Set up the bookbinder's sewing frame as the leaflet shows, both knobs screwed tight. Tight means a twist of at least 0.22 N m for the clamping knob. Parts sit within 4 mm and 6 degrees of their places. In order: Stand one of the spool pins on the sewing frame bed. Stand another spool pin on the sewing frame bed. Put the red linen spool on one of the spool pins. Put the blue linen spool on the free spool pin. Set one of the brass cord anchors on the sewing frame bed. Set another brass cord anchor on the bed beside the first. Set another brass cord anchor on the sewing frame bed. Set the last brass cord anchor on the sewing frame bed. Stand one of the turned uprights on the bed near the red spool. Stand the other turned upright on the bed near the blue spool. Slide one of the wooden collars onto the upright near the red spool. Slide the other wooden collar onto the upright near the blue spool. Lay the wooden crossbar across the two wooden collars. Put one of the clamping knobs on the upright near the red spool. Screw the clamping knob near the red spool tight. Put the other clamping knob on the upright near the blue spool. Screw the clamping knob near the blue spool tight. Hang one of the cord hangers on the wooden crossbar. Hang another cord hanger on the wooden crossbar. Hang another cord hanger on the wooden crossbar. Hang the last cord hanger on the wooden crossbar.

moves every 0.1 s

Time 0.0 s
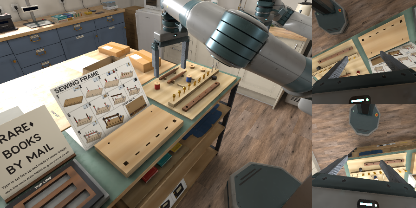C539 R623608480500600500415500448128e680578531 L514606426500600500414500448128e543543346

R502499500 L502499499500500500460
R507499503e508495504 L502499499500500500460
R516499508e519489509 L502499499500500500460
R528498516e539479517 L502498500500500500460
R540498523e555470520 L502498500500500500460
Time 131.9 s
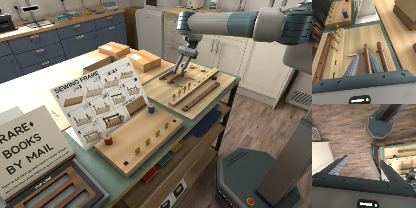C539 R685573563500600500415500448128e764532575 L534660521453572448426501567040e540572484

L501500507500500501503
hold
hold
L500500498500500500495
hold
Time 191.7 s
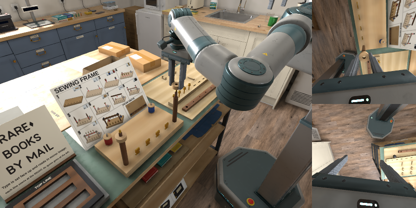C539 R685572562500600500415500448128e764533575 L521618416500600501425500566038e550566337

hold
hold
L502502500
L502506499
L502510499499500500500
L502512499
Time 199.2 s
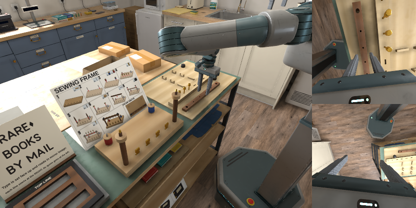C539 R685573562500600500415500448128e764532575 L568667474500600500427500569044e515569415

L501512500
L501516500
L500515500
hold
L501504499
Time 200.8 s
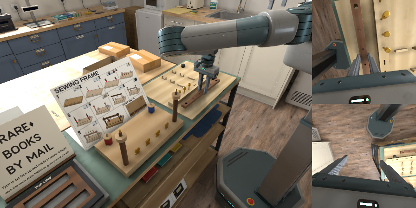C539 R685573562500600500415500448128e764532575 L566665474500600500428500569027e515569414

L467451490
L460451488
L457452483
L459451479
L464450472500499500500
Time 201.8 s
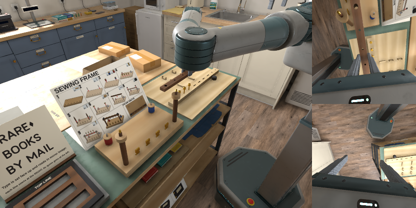C539 R685572562500600500415500448128e764533575 L536623452501600501428500569027e526558369

L470469450499499500500
L468478446e529517456
L466486442e531520457
L465491441499499501500e531522462
L464494441e531516464
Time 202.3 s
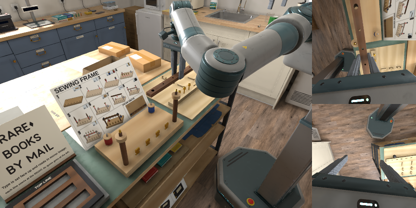C539 R685572562500600500415500448128e764533575 L522615429501600501427500568027e539565349

L464497441499499501500e530506468
L464497441499499501500e530491468
L464497440e528482472
L464496439e526481475
L464497440499499502500e522480480
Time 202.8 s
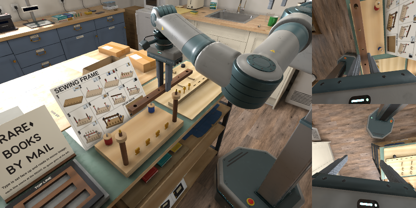C539 R685573562500600500415500448128e764532575 L506614403501600501427500568027e552563335

L466500444
L469503451
L477509464499499501500
L486513478
L494511490
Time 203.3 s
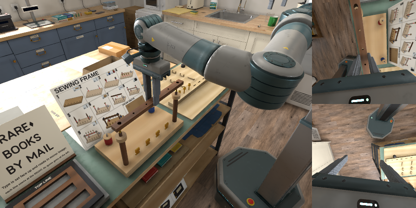C539 R685572562500600500415500448128e764533575 L495617387501600501426500567027e558559330

L498505496
hold
hold
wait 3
L502498500
L503498501
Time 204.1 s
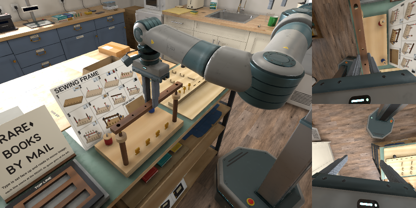C539 R685572562500600500415500448128e764533575 L494618386500600500426500567027e558559330

hold
hold
hold
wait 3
L501502500
L501505500
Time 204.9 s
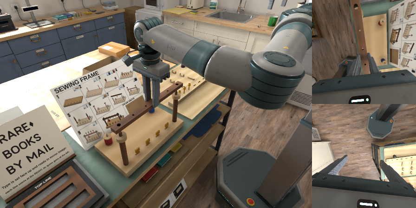C539 R685572562500600500415500448128e764533575 L495618386500600500426500567027e558559330

L500509500500499501500
L500510500
L501508500
hold
hold
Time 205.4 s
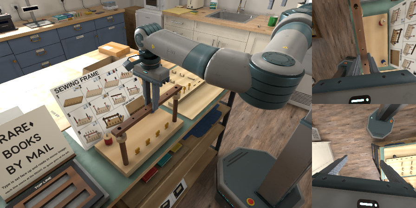C539 R685572562500600500415500448128e764533575 L494622387500600500425500566027e558559330

hold
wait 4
L502499499499500500500
L502500499
L501501499
L501501500
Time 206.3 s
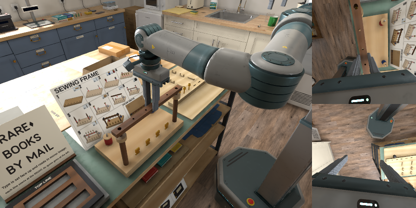C539 R685572562500600500415500448128e764533575 L494623386500600499425500566027e558559330

L501502499
L502502499
L502502499
L502502500
L502503500
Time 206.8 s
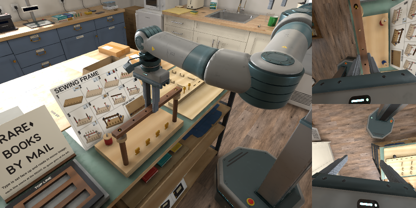C539 R685572562500600500415500448128e764533575 L495624386500600499425500566027e558559330

L501503500e499504501
L501504499
L501504499
L501504499
hold
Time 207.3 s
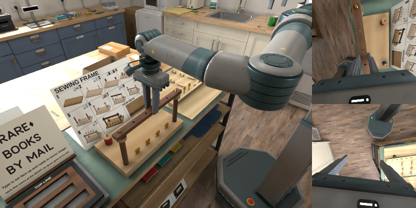C539 R685572562500600500415500448128e764533575 L494627386500600500425500566027e558560330

L502501500
hold
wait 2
L501500499500501500517
hold
hold
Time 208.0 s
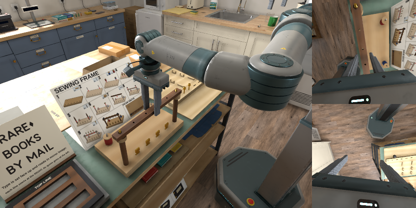C539 R685573562500600500415500448128e764533575 L494627386500600500426500567044e558560330

hold
hold
hold
L502487500
L503476503500499500500
L511470515500495500500
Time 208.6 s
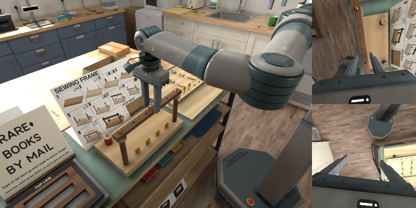C539 R685572562500600500415500448128e764533575 L495623387500600500425500566044e558560330

L521471529500490500500e492499507
L530481543500487500500e487500511
L535490552500486500503e484501512
L539499557500486500500e480499516
L540503558500485500500e476499521
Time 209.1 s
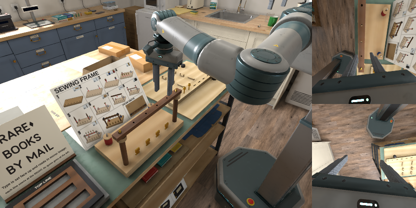C539 R685573562500600500415500448128e764533575 L508617407499600499414500551047e553559334

L540506558500484499496e472498525
L539508558500484499495e469498530
L539511558501484499500
L538514558501485499500
L539517557501485499500
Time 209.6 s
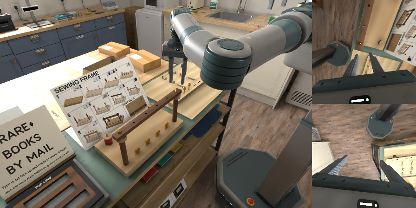C539 R685573562500600500415500448128e764533575 L524622432500600499404500529042e540558347

L539519556501485499500
L539520554501485499500
L538522554501485500500
L538523553501485500500
L538523553501485500503
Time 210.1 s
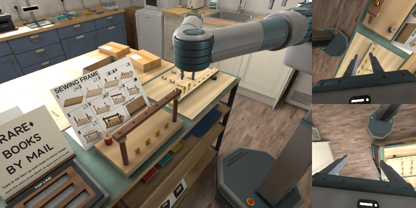C539 R685573562500600500415500448128e764533575 L540632455500600499400500507042e525559370

L539523552501485499500e473507570
L540523551500485499496
L541522550500485500500
L542523550501485500500
L543523549501485500500
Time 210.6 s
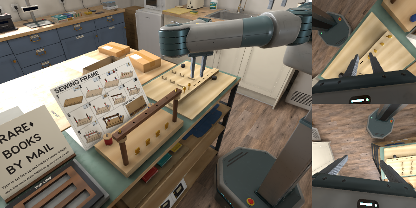C539 R685573562500600500415500448128e764533575 L557642478500600499401500484041e516563402

L543523549501485500500
L544523549501485500500e503520579
L544524549501485500503e508521577
L545524548501485500500e513521575
L544524548501485500495
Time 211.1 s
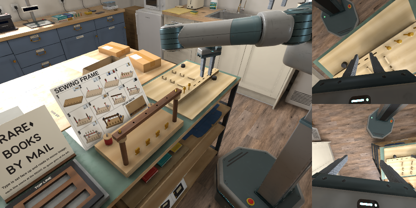C539 R685573562500600500415500448128e764532575 L576653499500600499407499462043e517572436

L544524548501485499500
L543524548501485499500
L541522546501486500500
L538520543501487500500
L531515535501489500500
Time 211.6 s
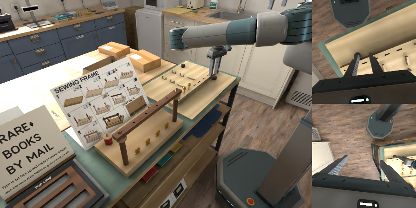C539 R685573562500600500415500448128e764532575 L594663519500600499418499443039e529583463

L522511525501492500500
L512506513
hold
hold
L500499499
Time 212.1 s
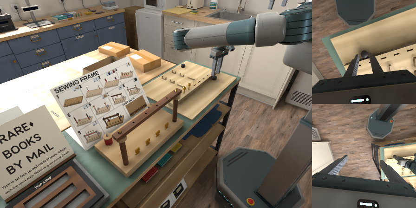C539 R685573562500600500415500448128e764532575 L598665524500600499421500439039e534587470

hold
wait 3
L499499498
L498499498
hold
hold
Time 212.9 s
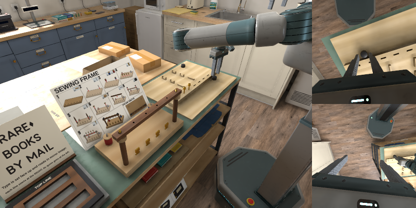C539 R685573562500600500415500448128e764532575 L598665524500600500421500439039e534587470

hold
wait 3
L501501499e500497502
L502502500501500500500e501499502
hold
hold
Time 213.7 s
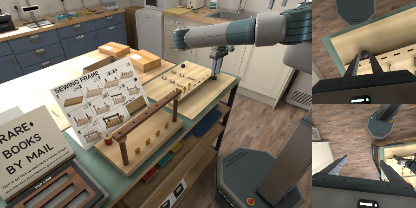C539 R685573562500600500415500448128e764532575 L598666525500600500421500439039e534586470

hold
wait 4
L500501499
L499503499
L499504499
L499505499
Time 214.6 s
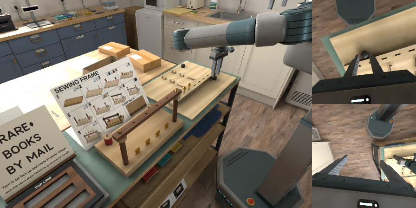C539 R685573562500600500415500448128e764532575 L598667525500600500421500439039e534587470

L500506499
L500506498
L500506498
L500506498
L500506499
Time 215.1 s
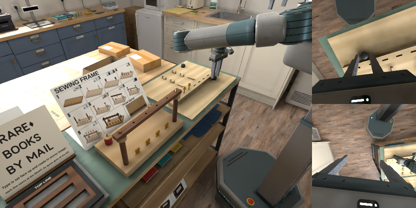C539 R685573562500600500415500448128e764532575 L598670524500600500421500439039e534589470

L500505499
L500505499
L500505499
L500506499
L500506499
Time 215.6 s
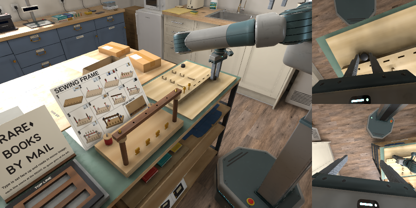C539 R685573562500600500415500448128e764532575 L598673524500600500421500439039e535590470

L500505499
hold
hold
hold
L500499498500500500461
hold
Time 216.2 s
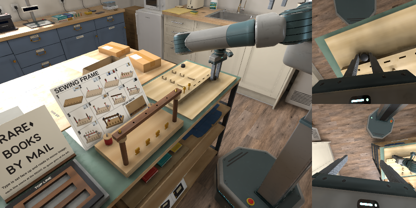C539 R685573562500600500415500448128e764532575 L598674524500600500421500439033e535591469

L499499498
hold
hold
hold
L500487499
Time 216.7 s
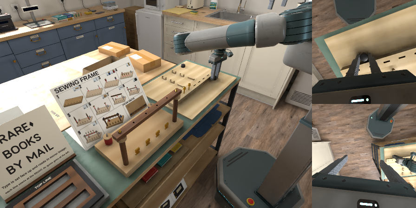C539 R685573562500600500415500448128e764532575 L598674524500600500421500439032e535591469

L499475497500499500500
L492463489500497500500
L483459477500495500500e481474480
L472462464500494500500e474473464
L466466455500493500500
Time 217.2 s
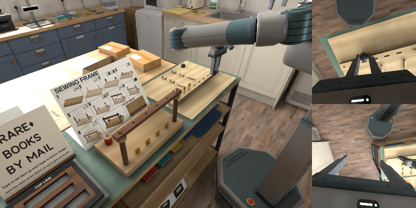C539 R685573562500600500415500448128e764533575 L591659516500600501424501435032e529583463

L462471450499492500500
L461474449499492500500
L460476448499491500500
L461476448499491500500
L461476448499491500500
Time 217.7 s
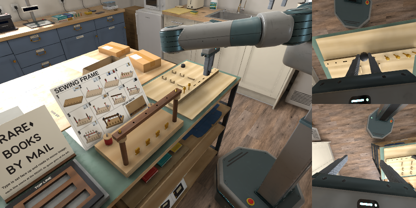C539 R685573562500600500415500448128e764533575 L574648495500600501433501426032e518574435

L462476447499491500500e491476427
L461475448500491500500
L460475448500491500500
L460475448499491500500
L461474449499491500500
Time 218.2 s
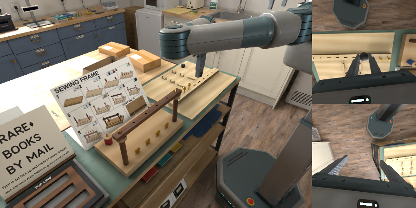C539 R685573562500600500415500448128e764533575 L557637473500600501444501417032e516565401

L462473449499491500500
L462473449499491501500
L461474449499491501500
L460475449499491501500
L460475448500491500500
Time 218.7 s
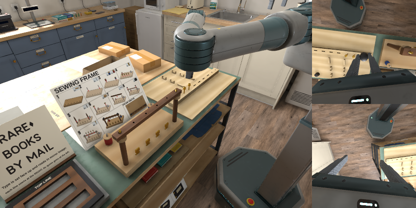C539 R685573562500600500415500448128e764533575 L539626451500600500455501410032e526558369

L461476447500492500500
L461477446500491500500e532498451
L461480446499491501500
L461483446499491501500
L461486446499491501500
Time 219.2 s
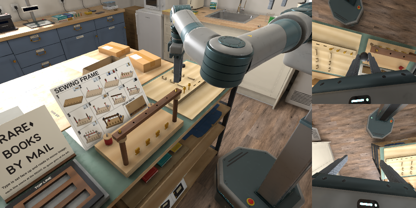C539 R685572562500600500415500448128e764533575 L521618428500600501468501405032e540557347

L460489446499491501500e526500472
L459492446499490501500e523501477
L459495445499490501500e520503481
L458497445500490501500
L458497445500491501500
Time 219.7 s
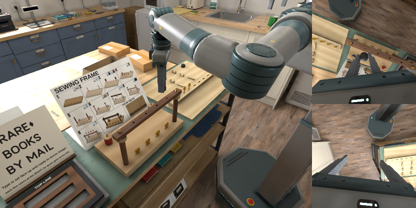C539 R685572562500600500415500448128e764533575 L503615405501600501482501402032e551557336

L458497445499491501500
L458497445499490501500e506499495
L459497444499490501500e502501498
L459497445499490501500e499501501
L459497445499491501500e495499504
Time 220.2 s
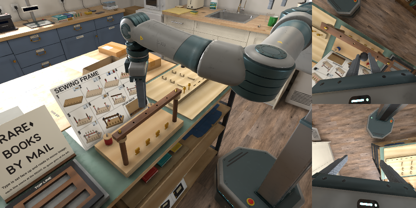C539 R685572562500600500415500448128e764533575 L485614381501600501496501400032e554557333

L458497446499491501500e490498508
L457497447499491501500e487499511
L459500449499491502500
L464505454498492502500
L474510466498494502500
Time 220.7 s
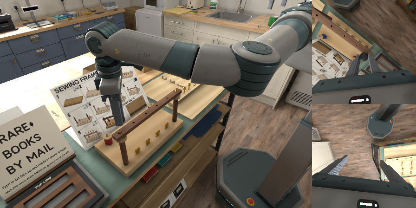C539 R685572562500600500415500448128e764532575 L467615359501600501509501400032e550556337

L484513479498496501500
L493510491499498501500
hold
hold
hold
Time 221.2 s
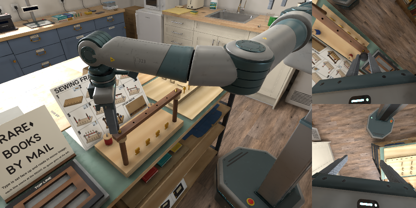C539 R685573562500600500415500448128e764532575 L464618355500600500511500401032e548556339

hold
hold
L502499501
hold
hold
hold
L502498500
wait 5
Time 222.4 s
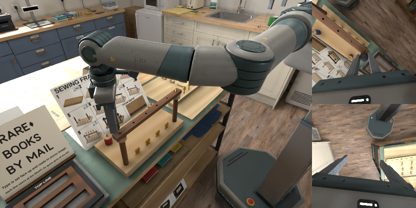C539 R685572562500600500415500448128e764532575 L464618356500600500511500401032e548556339

L506500500
L510502500
L512503501
L511504501
L508502501
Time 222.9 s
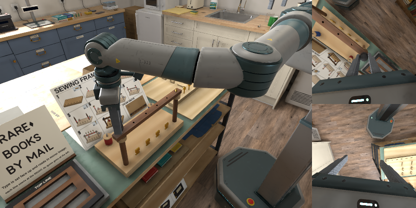C539 R685572562500600500415500448128e764532575 L467620356500600500511500401032e550556337

hold
hold
hold
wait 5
L501500499
L501501499
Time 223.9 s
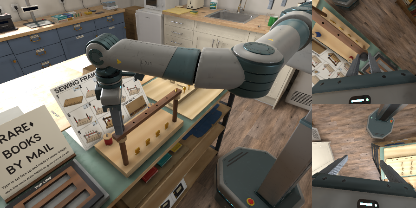C539 R685572562500600500415500448128e764532575 L468620356500600500511500401032e551556336

L501502499
L501503499
L501503499
L501502499
L501502500
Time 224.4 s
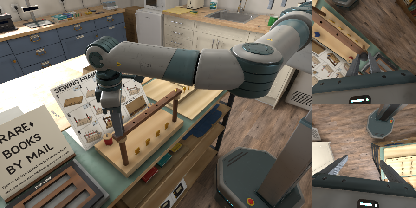C539 R685572562500600500415500448128e764532575 L468622356500600500511500401032e551557336

hold
L502501499
L502499499
hold
hold
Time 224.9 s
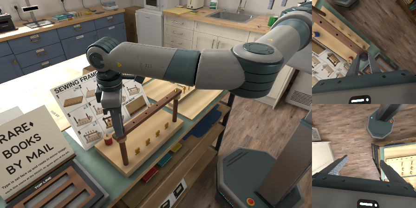C539 R685573562500600500415500448128e764532575 L468622356500600500511500401032e551557336

hold
hold
hold
L502499500500514500500
L502499500500530500500
L501499500500548500500
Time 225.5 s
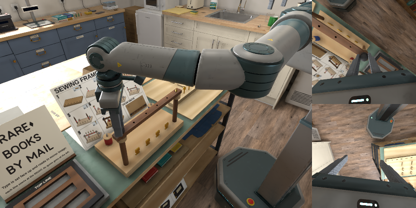C539 R685572562500600500415500448128e764532575 L468622356500600500497500400032e551557336

L501499499500559500500
L501499499500565500500e499501501
L502499499500567500500
L502499500499568500500
L502499500499568500500
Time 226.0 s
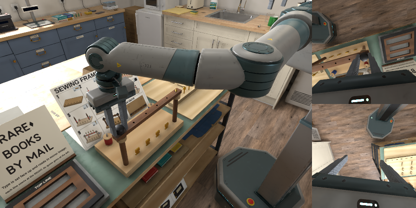C539 R685572562500600500415500448128e764532575 L468622356500600501418500443032e551556336

L502499500500568500500e499502501
L502499499500568500500
L501499499500568500500
L501499499500568500500
L501499500500568500500e499502501
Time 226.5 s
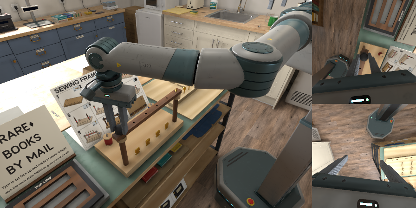C539 R685572562500600500415500448128e764532575 L468622356500600500405500531032e550556336

L502499500500569500500
L502499500500569500500
L502499500500567500500
L502499499500559500500
L502499499500549500500
